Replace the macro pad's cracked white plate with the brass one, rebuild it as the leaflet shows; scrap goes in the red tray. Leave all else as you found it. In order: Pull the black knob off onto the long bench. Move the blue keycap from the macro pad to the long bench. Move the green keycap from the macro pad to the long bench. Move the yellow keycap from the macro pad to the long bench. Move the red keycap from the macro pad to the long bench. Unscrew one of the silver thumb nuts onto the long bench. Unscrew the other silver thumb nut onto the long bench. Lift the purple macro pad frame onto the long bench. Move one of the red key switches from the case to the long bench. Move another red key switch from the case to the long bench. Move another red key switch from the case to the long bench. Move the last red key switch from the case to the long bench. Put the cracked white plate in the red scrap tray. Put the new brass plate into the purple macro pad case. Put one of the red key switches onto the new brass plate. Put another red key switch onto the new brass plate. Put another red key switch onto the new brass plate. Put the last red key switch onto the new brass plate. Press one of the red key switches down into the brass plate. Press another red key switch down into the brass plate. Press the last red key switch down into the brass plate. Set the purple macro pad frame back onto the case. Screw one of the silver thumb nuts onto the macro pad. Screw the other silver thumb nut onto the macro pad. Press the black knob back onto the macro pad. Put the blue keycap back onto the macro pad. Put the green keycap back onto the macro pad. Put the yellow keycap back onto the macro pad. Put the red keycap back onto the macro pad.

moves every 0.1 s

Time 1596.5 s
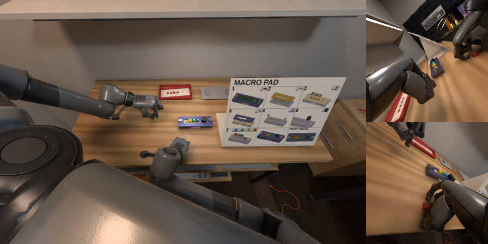C556 R496650315503600506534494594015t517525607i526568609m506544575r487540566e562618247 L471635354537593506407537492000t534452586i523463619m506456575r487460567e394536307 E522556

R500502500500500500500t500505500i499495500
hold
hold
R501501499i499495500
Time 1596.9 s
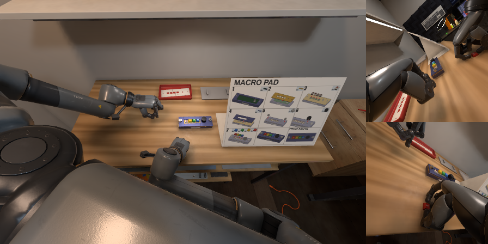C556 R496650315503600506534493594008t517529607i525563609m506544575r487540566e562618247 L471635354537593506407537492000t534452586i523463619m506456575r487460567e394536307 E522556

hold
Rt500501500i499495500
R500501500t500502500i499495500
Rt500498500i500500501
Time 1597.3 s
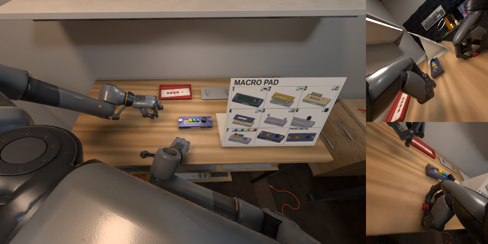C556 R496650315503600506534493594005t517530608i525559609m506544575r487540566e562618247 L471635354537593506407537492000t534452586i523463619m506456575r487460567e394536307 E522556

Rt501500499i500499499m500500499r500500499
Rt501502499i500498498m500500497r500500497
Rt501504499i500496498
Rm500500497r500500497
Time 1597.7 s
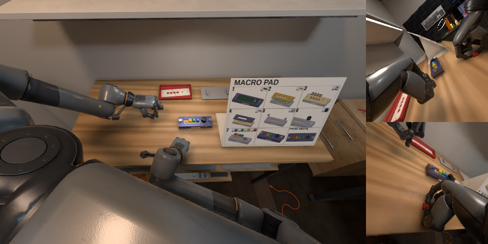C556 R496650315503600506534493594005t518530607i525559608m506544572r487540564e562618247 L471635354537593506407537492000t534452586i523463619m506456575r487460567e394536307 E522556

Rt500503499m500500497r500500497
Rm500500497r500500497
Rm500500497r500500497
R500500500t500505499i500495498m500500497r500500497
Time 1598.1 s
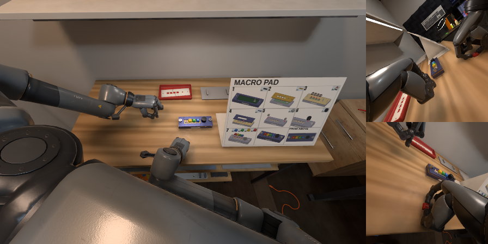C556 R496650315503600506534494594005t518530607i525559608m506544569r487540560e562618247 L471635354537593506407537492000t534452586i523463619m506456575r487460567e394536307 E522556

R500499500m500500497
R500497500m500500497r500501498
R500495500t500506498i499494497m500500497
R500495501
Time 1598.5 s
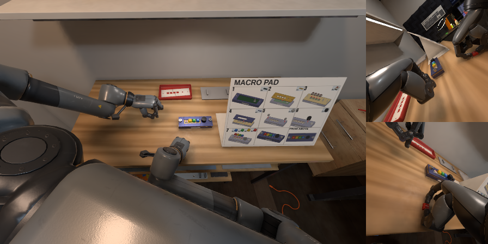C556 R496649315503600506534494594005t517530608i525558609m506544565r487541558e562618247 L471635354537593506407537492000t534452586i523463619m506456575r487460567e394536307 E522556

Rm500501498r500501499
hold
hold
R500495501r500501499
R500490502
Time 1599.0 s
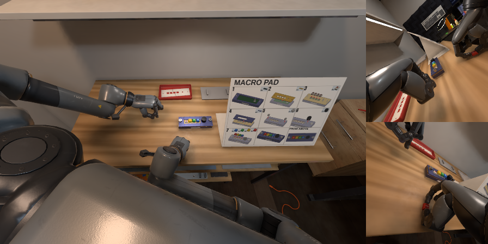C556 R496648315503600506534494594005t517530607i525558609m506545563r487542557e562618247 L471635354537593506407537492000t534452586i523463619m506456575r487460567e394536307 E522556

R499484505
R500482507
R501483511500499500500
R503487514
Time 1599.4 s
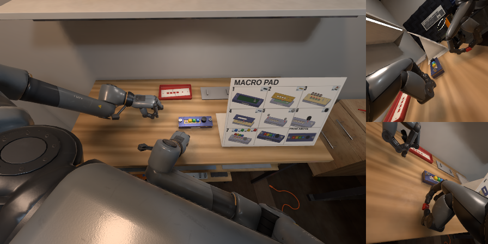C556 R496641318503600506534494594004t517530607i525558608m506545563r486543556e560617250 L471635354537593506407537492000t534452586i523463619m506456575r487460567e394536307 E522556

R505493517500498500500
R507498520500497500500
R508499520500497500500e507495511
R508498520501497500500
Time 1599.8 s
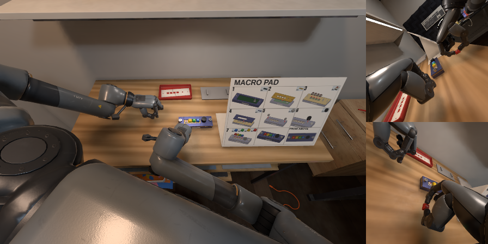C556 R498639326503600506530494595004t517530607i525558608m506545563r486543556e561615254 L471635354537593506407537492000t534452586i523463619m506456575r487460567e394536307 E522556

R507498520500497500500
R507498521500497500500
R507498520500497500500
R508498520501497501500
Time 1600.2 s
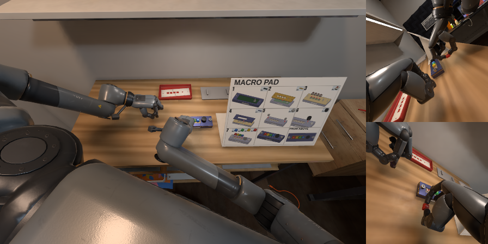C556 R501638334503600506526494596004t517530607i525558608m506545563r486543556e563613258 L471635354537593506407537492000t534452586i523463619m506456575r487460567e394536307 E522556

R508499520501497501500
R508499520500497500500
R508498521500497500500
R507498521500497500500
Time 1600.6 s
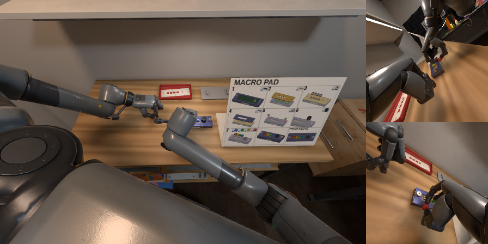C556 R505638344502600506521494598004t517530607i525558608m506545563r486543556e564611262 L471635354537593506407537492000t534452586i523463619m506456575r487460567e394536307 E522556

R506499521501498500500e503491511
R504502519501498500500e502492511
R503505516
R501508511
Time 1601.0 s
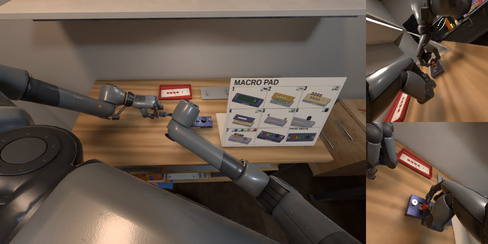C556 R507639352502600506519494598004t517530607i525558608m506545563r486543556e564608266 L471635354537593506407537492000t534452586i523463619m506456575r487460567e394536307 E522556

R499507506
R499506501
R500504500
hold
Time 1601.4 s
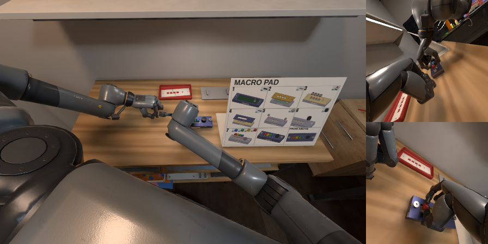C556 R506641354502600506519493598004t517530607i525558608m506545563r486543556e564608266 L471635354537593506407537492000t534452586i523463619m506456575r487460567e394536307 E522556

Rt502506497i500495498
hold
R500500499
hold
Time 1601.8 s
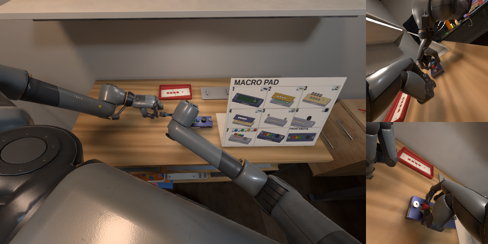C556 R506641354502600507519493598004t517531607i525558609m506545563r486543556e564608266 L471635354537593506407537492000t534452586i523463619m506456575r487460567e394536307 E522556

R500500500500499500500
R500500500500497500500
R500500500501495499500
R500500500502493499500
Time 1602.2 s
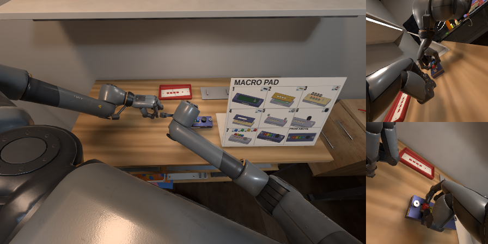C556 R506642354502600507515493599004t517531607i525558609m506545563r486543556e565608266 L471635354537593506407537492000t534452586i523463619m506456575r487460567e394536307 E522556

R500500499503494499500
R500501499502496500500
R500502500
hold
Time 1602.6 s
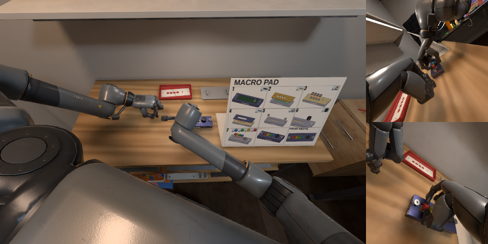C556 R506642354503599510508490599004t517531607i525558609m506545563r486543556e567608265 L471635354537593506407537492000t534452586i523463619m506456575r487460567e394536307 E522556

R500501500
R500501500
R501501500
R501501500
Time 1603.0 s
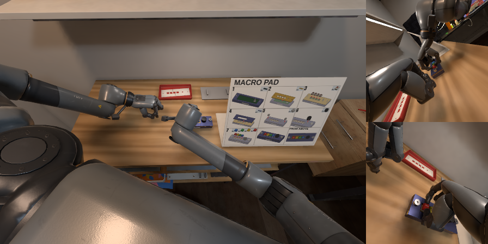C556 R506642354502599510508490599004t517531607i525558609m506545563r486543556e567608265 L471635354537593506407537492000t534452586i523463619m506456575r487460567e394536307 E522556

R500501500
R500502500
hold
hold
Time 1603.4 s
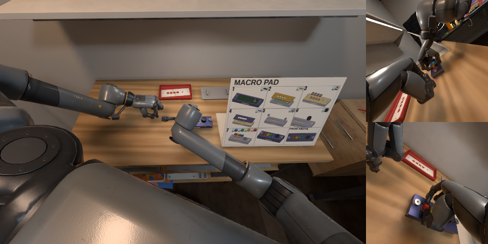C556 R506643354502599510508490599004t517531607i525558609m506545563r486543556e567608265 L471635354537593506407537492000t534452586i523463619m506456575r487460567e394536307 E522556

R500501500
R500502500
hold
hold
R500500500
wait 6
R500501499
R500502499
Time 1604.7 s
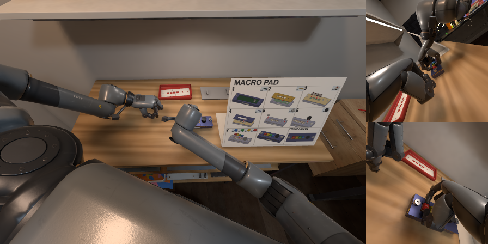C556 R506643354502599510508490599004t517531607i525558609m506545563r486543556e567608265 L471635354537593506407537492000t534452586i523463619m506456575r487460567e394536307 E522556

hold
R500503499
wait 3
R500502500
R500501500
R500499499
R500498499
R500498500
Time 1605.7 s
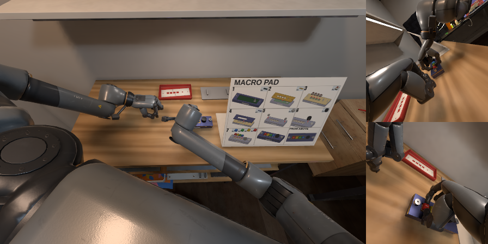C556 R506643354502599510508490599004t517531607i525558609m506545563r486543556e567608265 L471635354537593506407537492000t534452586i523463619m506456575r487460567e394536307 E522556

R500497500
hold
R500499500t501506499i499493497
hold
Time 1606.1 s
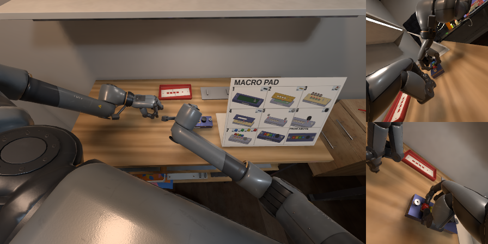C556 R506643354502599510508490599004t518531607i525558609m506545563r486543556e567608265 L471635354537593506407537492000t534452586i523463619m506456575r487460567e394536307 E522556

hold
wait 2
Rt501503499i500497498
Rt500501500i500500501
Rt500499500i500501500
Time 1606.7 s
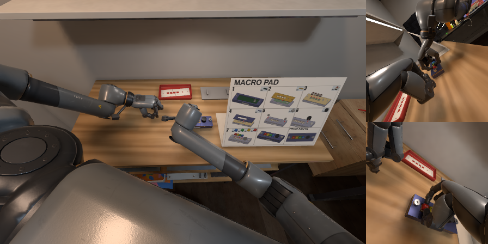C556 R506642354502599510508490599004t518531608i525558610m506545563r486543556e567608265 L471635354537593506407537492000t534452586i523463619m506456575r487460567e394536307 E522556

Rt500498500i500502500
Rt500497500i500503499
Rt500496500i500503500
Rt500493500i501509499m500499504r500499504
